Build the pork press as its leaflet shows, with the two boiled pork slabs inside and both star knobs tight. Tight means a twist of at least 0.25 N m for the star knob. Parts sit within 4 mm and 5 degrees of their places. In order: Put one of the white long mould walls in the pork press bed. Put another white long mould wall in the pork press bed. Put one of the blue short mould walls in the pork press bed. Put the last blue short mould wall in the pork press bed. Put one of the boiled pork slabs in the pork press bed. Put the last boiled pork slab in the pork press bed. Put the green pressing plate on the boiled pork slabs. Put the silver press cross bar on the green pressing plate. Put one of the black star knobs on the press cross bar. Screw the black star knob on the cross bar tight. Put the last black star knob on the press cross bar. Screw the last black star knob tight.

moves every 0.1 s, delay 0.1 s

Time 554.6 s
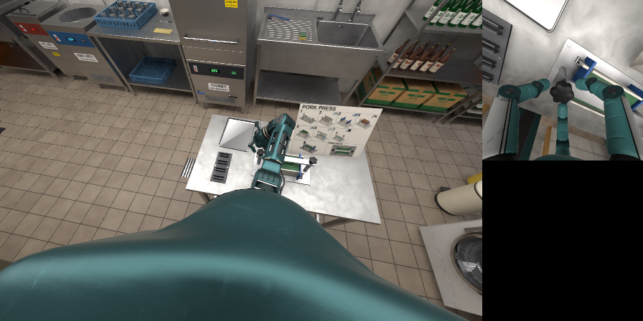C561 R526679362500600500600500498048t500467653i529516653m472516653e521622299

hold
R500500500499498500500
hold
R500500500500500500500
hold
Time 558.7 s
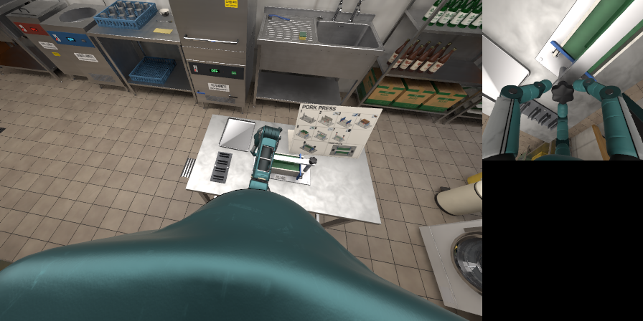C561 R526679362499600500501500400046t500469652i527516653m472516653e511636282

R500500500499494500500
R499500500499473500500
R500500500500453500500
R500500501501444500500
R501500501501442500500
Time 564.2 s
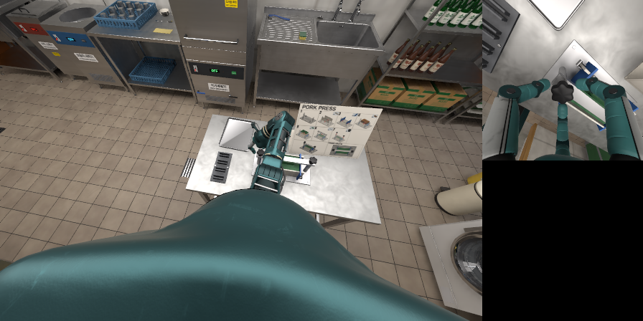C561 R526679362499600500600501507049t500468653i529517652m472516652e522620301

hold
hold
hold
Rt500504500i497498500m503498500
Rt500506500i496498500m504498500
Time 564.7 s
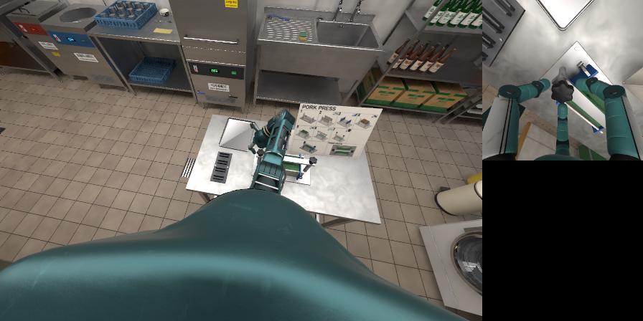C561 R526679362499600500600501508048t500468653i528516652m472516652e522620301

Ri496498500
Rt500505500i496498500m504498500
Rt500505500i496498500m504498500
Rt500505500i496498500m504498500
Rt500501500i496498500m504498500
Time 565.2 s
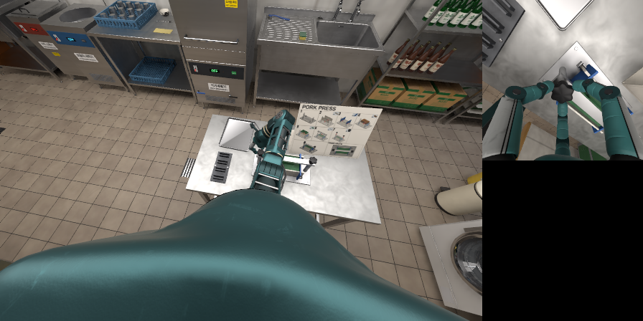C561 R526679362499600500600501508034t500476653i523513652m477513652e522620301

R500500500i496498500m499500500
R500500500500505500500i496498500
R500500500500522500500t500506498i497498498m504497498
R501501500500538499500t500509497i493496497m510494497
R500500499500545500500t500511496i492495496m512493496
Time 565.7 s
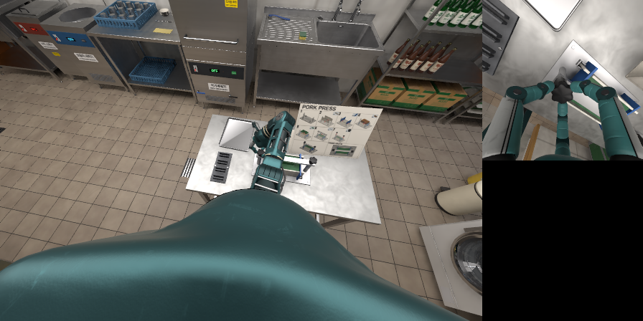C561 R526679362500600500598500481031t500476653i520512652m478513652e520625296

R500500499500546500500t500511496i491494496m512493495
R500500499500547500500i489493494m513492494
R500500499500547500500t500511495
R500500499500546500500
R499500499500546499500i489494495
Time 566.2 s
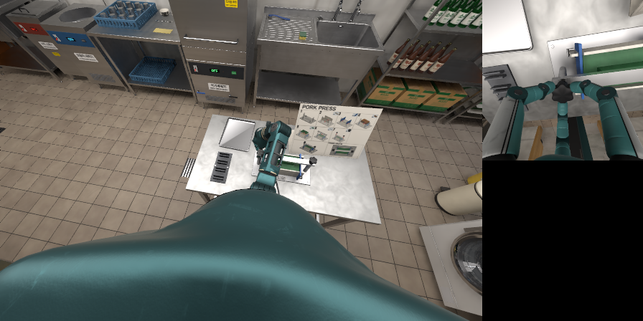C561 R526679362499600499553500415030t500477652i520511652m479512652e515633285

R499500499500546499500t500511496
R499500500500541499500
R499500500500525500500
hold
R499500500500501499500
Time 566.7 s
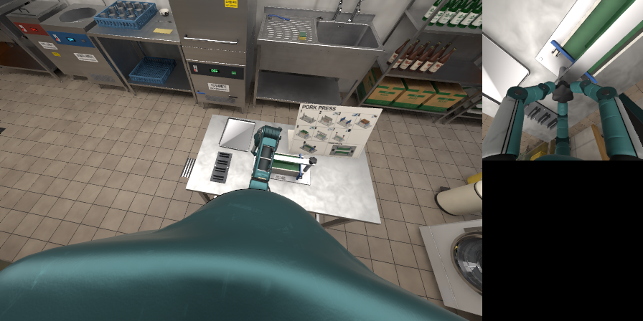C561 R526679362499600500501500400030t500477653i520511652m479512652e511636282

Rt500509496i491494496m511493495
Rt500510496i489493495m512492494
Rt500507498i493495497m508495497
Rt500502499i498499499m502499499
Rt500499500i501500500m499500500
Rt500499500i501501500m499501500
Rt500498500i501501500m498501500
Rt500498500i502501500m498501500
R500500500t500492500i506503500m494503500
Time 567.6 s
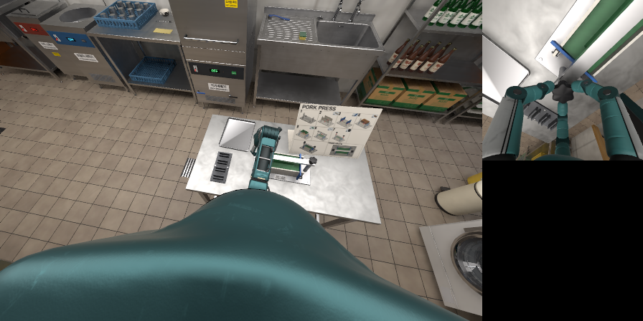C561 R526679362500600500501500400035t500475653i522513652m477513653e511636282

Ri508504500m495503500
Ri505503500
Ri502501500
R500500500500494500500
R500500499500473500500
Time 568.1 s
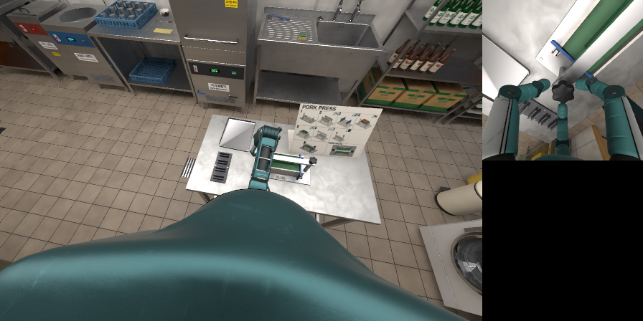C561 R526679362500600500502500400049t500468653i529516652m472516653e511636282

R500500499500453500500
R501500500500444501500
R501500501500442501500
R501499502500441501500
R500499501500441501500
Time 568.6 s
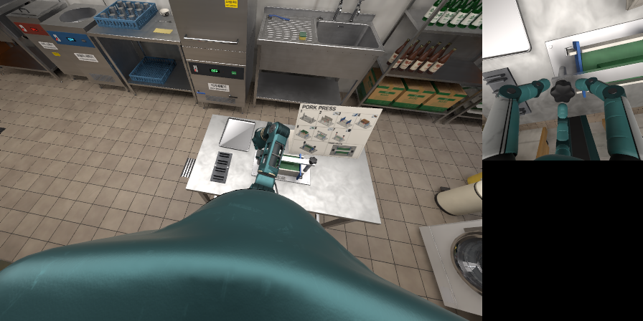C561 R526679362500600500576500435049t500467653i528516652m471516653e518630290

R500500501500442501500
R500500500500449501500
R500499500500469501500
R500499500
hold
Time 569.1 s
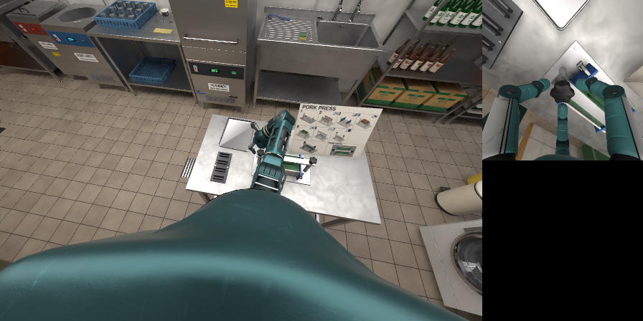C561 R526679362499600500600501508049t500467653i528516652m471516653e522620301

hold
Rt500505500i497498500m504498500
Rt500506500i496498500m505497500
Rt500506500i496498500
Rt500506500i496498500m505497500
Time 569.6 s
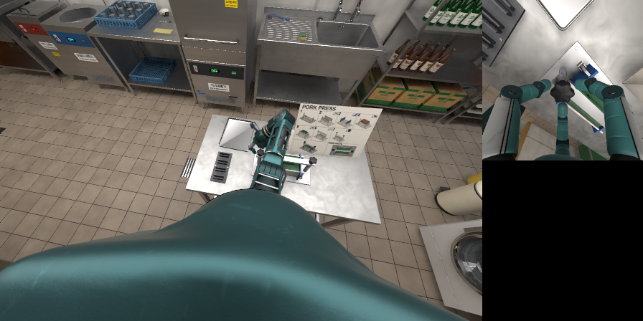C561 R526679362499600500600501508041t500472653i526515652m475515653e522620301

Rt500501499i496498500m505497500
Ri496498500m501500499
R501500500500505499500t500504499i499499500m503498499
R500501500500522499500t500509498i495497498m507496497
R500501500500538500500t500511497i492495496m511494496
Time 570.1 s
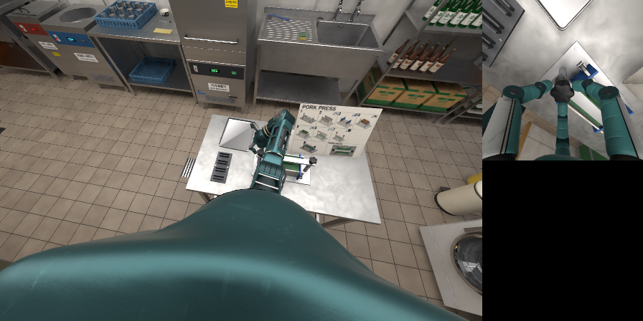C561 R526679362500600500600500503038t500473653i523513653m476514653e521622299

R500500500500545500500t500511496i491494496m512493495
R500500500500546500500
R500500500500547500500t500509497i492495497m510494496
R500500500501547500500
R500500500501547499500
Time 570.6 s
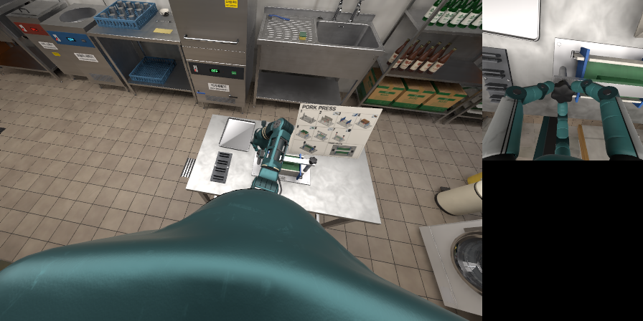C561 R526679362499600499572500431032t500476652i521512652m479512652e516632287

R500500500500547499500t500507497m509494496
R500500500500547500500t500508497i492495496m510494496
R500500500500541500500t500509496i490494495m511493495
R500500500500525500500
R500500500500495500500
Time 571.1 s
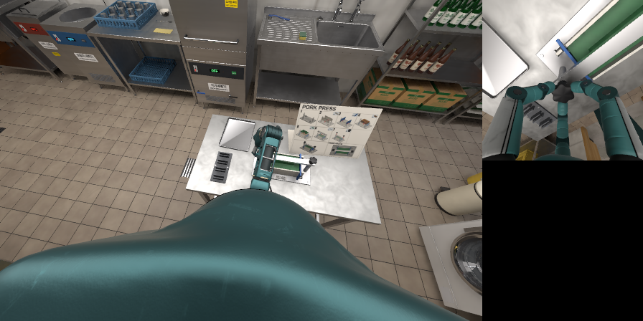C561 R526679362499600500505500400031t500477652i521512652m479512652e511636282

hold
Rm511493495
hold
hold
Rt500507498i492496497m509495497
Rt500502499i497498499m503498499
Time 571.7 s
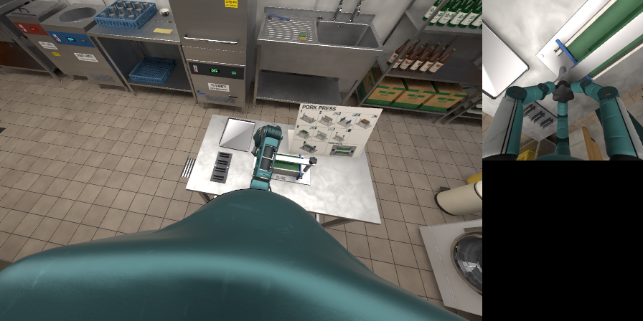C561 R526679362499600500514500401033t500476652i522512652m478513652e512635282

Rt500499500i501500500m499500500
Rt500499500i501501500m499501500
Rt500498500i502501500m498501500
Rt500498500i502501500m498501500
Rt500493500i505503500m495503500
hold
Rt500495500
Ri502501500
R500500500500497500500t500499500
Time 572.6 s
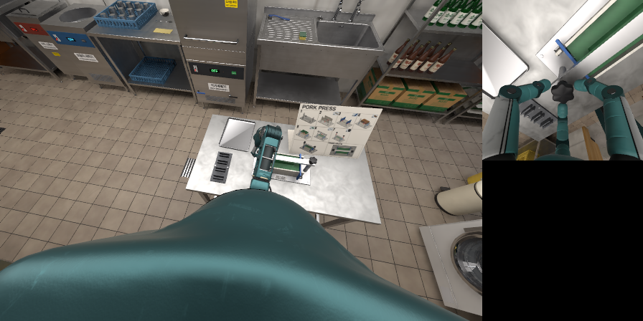C561 R526679362499600500514500401046t500468652i527516652m472516652e512635282

R500500500500482500500i501501501
R501500500500465500500
R501500501500456500500
R501500501501457501500
R500499501501472501500
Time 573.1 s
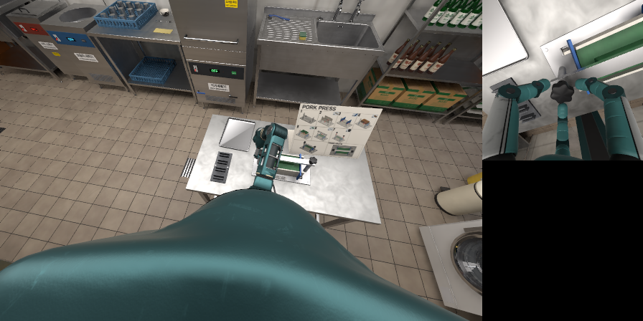C561 R526679362500600499558499419048t500468652i528516653m472516652e516632287

hold
hold
hold
hold
Rt500503500i497498500m502499500
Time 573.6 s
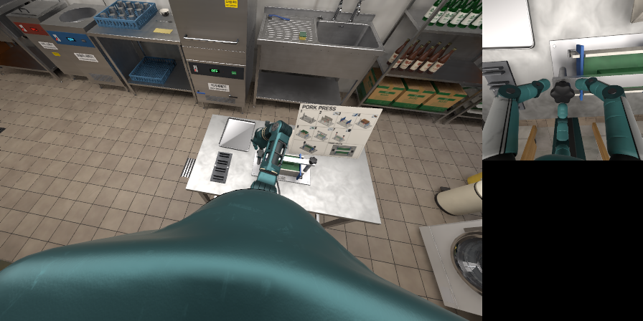C561 R526679362499600500571501429048t500468652i528516653m472516652e517631288

Rt500505500i495497500m504498500
hold
Rt500505500i495497500m504498500
Rt500505500i495497500m499500500
Rt500501500i495497500
